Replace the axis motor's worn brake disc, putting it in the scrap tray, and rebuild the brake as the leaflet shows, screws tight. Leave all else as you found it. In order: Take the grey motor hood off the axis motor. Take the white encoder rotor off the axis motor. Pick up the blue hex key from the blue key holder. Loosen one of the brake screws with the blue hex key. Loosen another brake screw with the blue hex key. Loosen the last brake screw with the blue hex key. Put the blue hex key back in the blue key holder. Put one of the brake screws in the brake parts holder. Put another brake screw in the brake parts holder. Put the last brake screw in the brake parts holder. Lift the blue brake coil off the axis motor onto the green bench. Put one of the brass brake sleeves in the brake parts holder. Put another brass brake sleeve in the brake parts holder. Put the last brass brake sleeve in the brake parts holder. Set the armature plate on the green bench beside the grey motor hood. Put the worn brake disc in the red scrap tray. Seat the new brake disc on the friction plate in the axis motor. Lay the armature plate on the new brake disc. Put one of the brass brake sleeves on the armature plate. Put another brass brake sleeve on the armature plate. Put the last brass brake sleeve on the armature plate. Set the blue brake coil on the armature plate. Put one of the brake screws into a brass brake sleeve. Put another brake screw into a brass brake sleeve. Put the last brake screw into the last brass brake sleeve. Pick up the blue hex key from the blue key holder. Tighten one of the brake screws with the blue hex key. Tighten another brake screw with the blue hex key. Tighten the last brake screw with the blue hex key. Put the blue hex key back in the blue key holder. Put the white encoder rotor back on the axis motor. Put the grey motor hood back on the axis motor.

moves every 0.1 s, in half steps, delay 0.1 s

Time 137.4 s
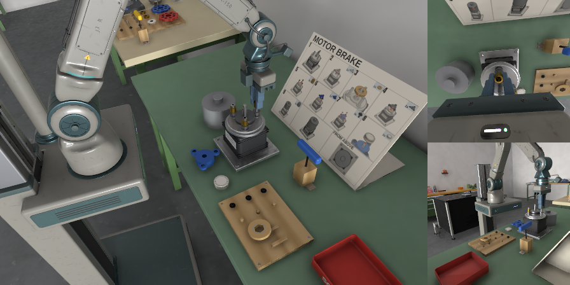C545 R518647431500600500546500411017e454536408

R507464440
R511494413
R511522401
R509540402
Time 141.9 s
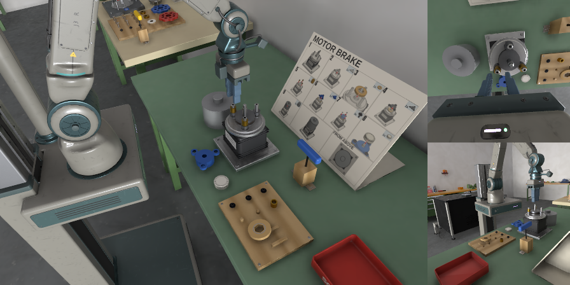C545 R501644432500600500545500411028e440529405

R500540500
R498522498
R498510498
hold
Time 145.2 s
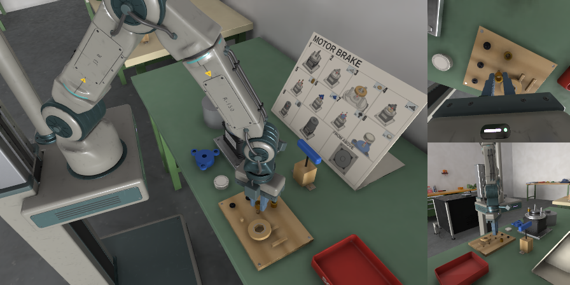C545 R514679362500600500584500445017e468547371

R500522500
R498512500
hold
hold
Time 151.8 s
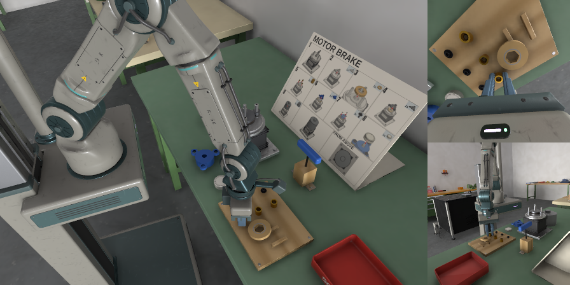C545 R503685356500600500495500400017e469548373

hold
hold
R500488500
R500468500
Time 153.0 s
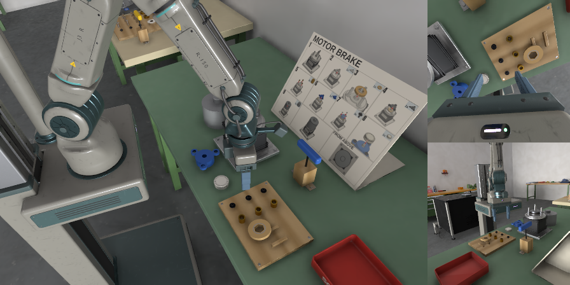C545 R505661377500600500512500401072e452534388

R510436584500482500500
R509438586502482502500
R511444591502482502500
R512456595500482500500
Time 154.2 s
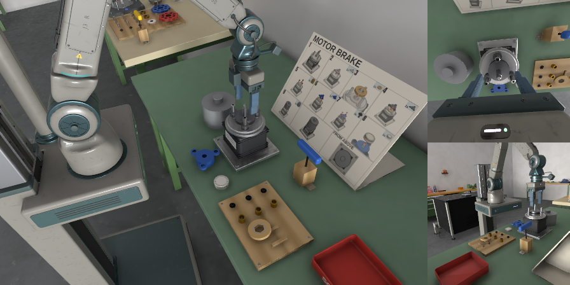C545 R510647427500600499545500411072e447532405

R500536500
R500524500
R500514498
hold
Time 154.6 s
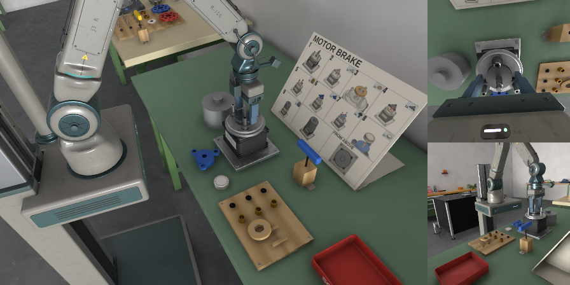C545 R510655427500600500545500411072e452535407

hold
hold
R500498500500498500460
R500500500500498500460
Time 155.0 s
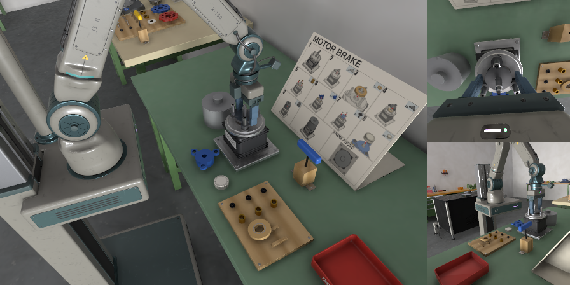C545 R510656427500600500545500411072e453535407

R500500500500500500460
R500500500500500500490
R500490500500500500490
R500476500500500500490
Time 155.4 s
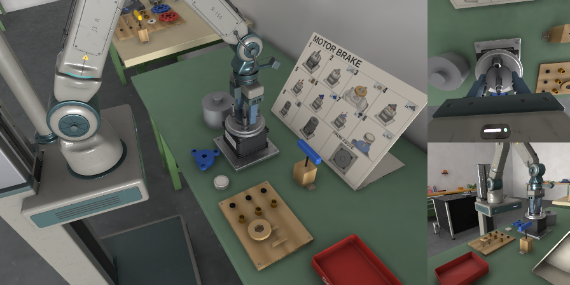C545 R510656427500600500546500411059e453535407

R500452500
R500430500
R489424504
R468436511
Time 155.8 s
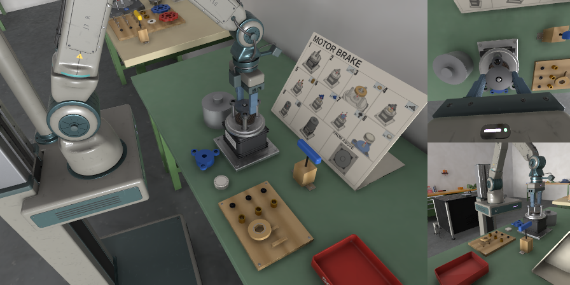C545 R510644427500600500546500411059e447532405

R442462522
R417494530
R404516536
R400528535
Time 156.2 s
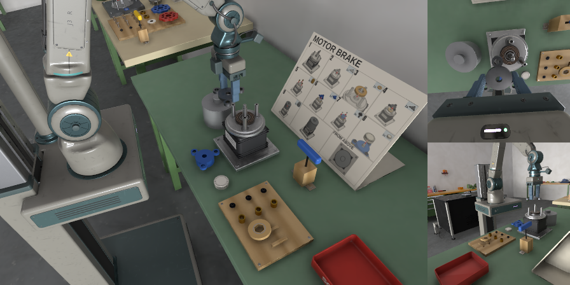C545 R495639432500600500546500411059e435527403

R408544533
R423568527
R436584523
R440590519
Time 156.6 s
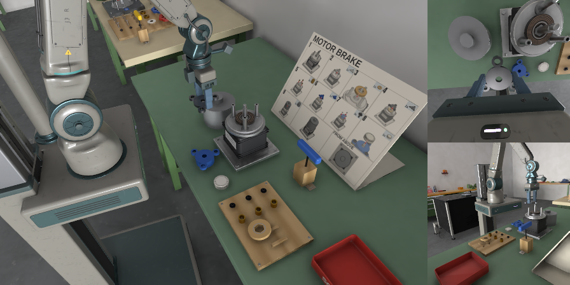C545 R477652439500600500546500411059e430526406

R447590516
R457592514
R474590508
R487582504
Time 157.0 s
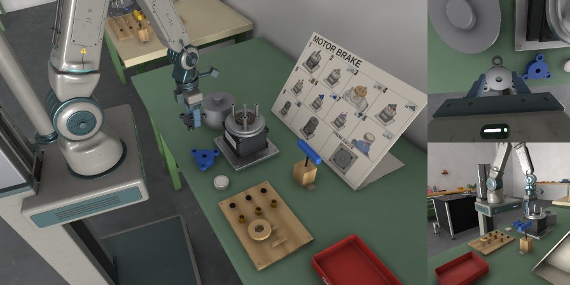C545 R467672442500600500546500411059e441532417

R494568499
R498554500
R500538500
R500522500
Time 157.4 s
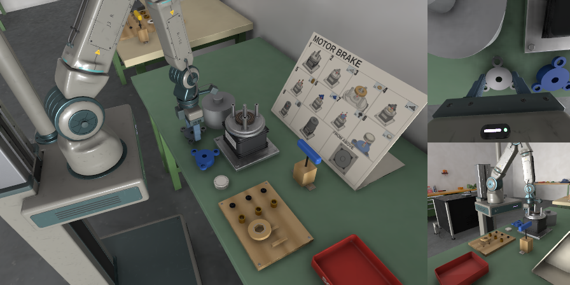C545 R466686443500600500546500411059e452542428

R500508500
hold
hold
R500500498500500500513
hold
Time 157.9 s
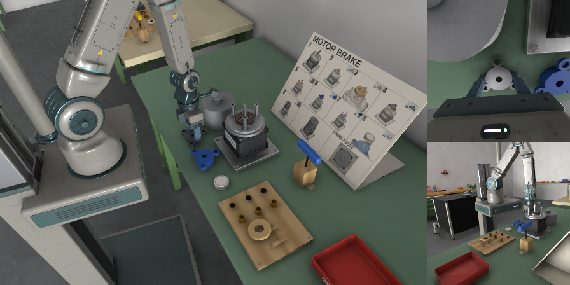C545 R466689443500600500546500411059e454544431

hold
hold
hold
R500490500
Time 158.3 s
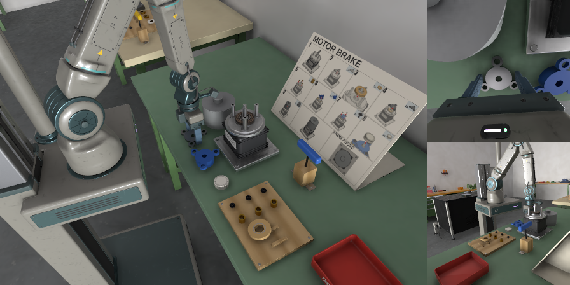C545 R466689442500600500546500411072e454544430

R500474500
R504448499
R513424496
R526408490
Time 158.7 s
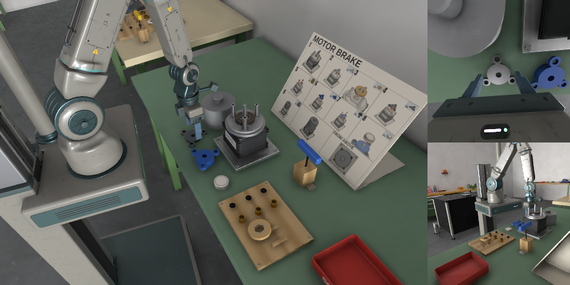C545 R467680442500600500546500411072e450540426

R538402488500500500497
R545402484
R547402483
R551404483
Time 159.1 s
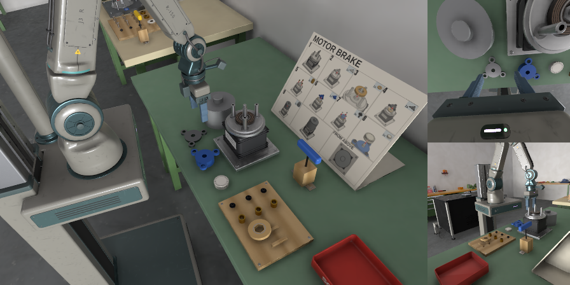C545 R475659439500600500546500411069e437529411

R558412480
R573434473
R590454467
R598470464
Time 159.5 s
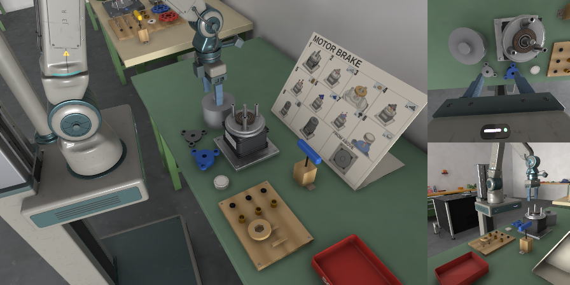C545 R488642434500600500546500411069e430525403

R596482464
R577508471
R556538478
R530560488
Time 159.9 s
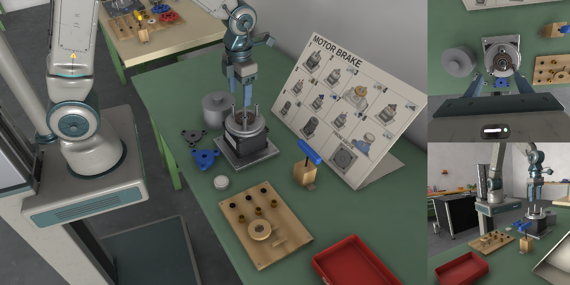C545 R507641428500600500546500411069e441529403

R509568495
R498560500
R498548502
R500532500
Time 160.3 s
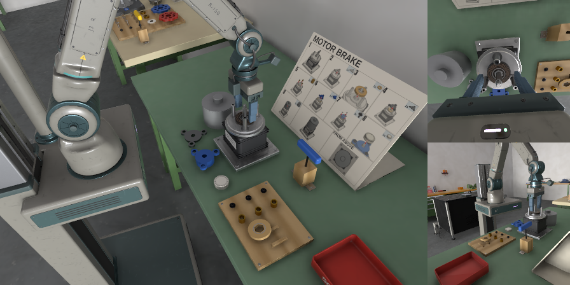C545 R509654427500600500546500411069e451534405

R500520500
R498510500
hold
hold
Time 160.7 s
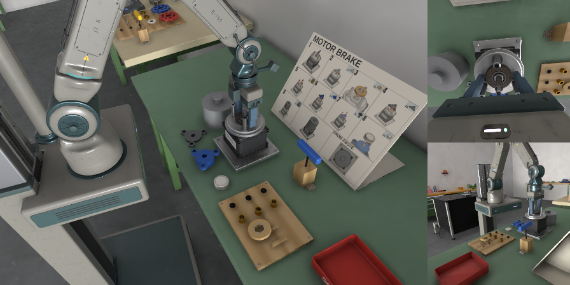C545 R509658427500600500546500411069e454536406

hold
R500500500500500500460
R500500500500500500460
R500500500500500500460
R500500500500500500490
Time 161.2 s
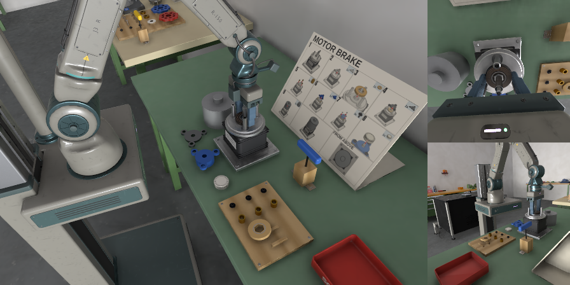C545 R509658427500600500546500411057e454536406

R500490500500500500490
R500472500500500500490
R500446500
R500422500
R506418489
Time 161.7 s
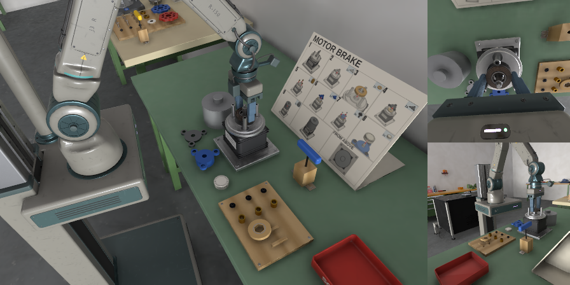C545 R509652427500600500546500411057e450533405

R515432470
R526466445
R536504422
R542528409
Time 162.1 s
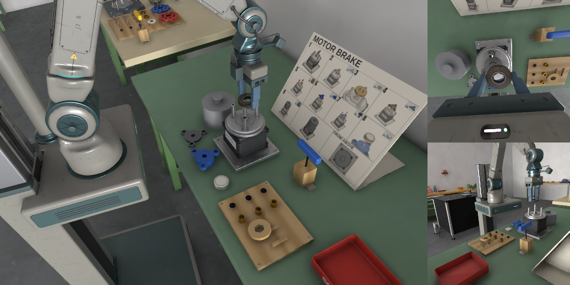C545 R512638420500600500546500411057e443530401

R543534403
R543536401
R543534401
R543534401
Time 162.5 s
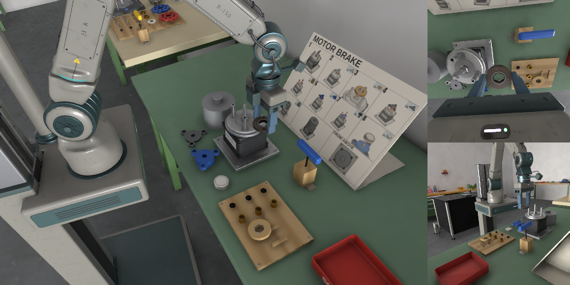C545 R521645400500600500546500411057e452534395

R543534401
R543534401
R543534403500500498500
R543534403
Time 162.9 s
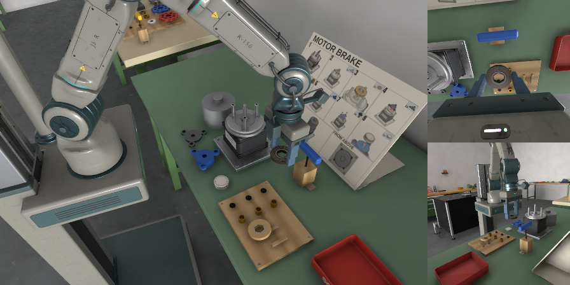C545 R531652379500600500546500411057e463541386

R543534403
R543534403
R543534403
R543536401e541560454
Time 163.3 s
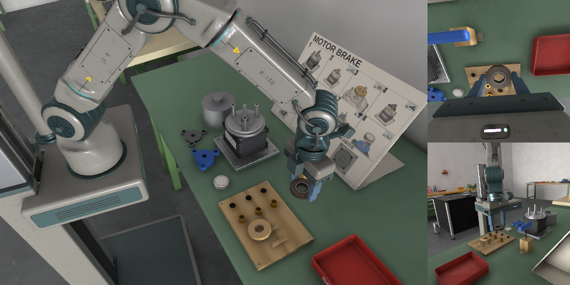C545 R541660358500600500546500411057e472551375

R545536402
R545534404
R543534403
R540534409
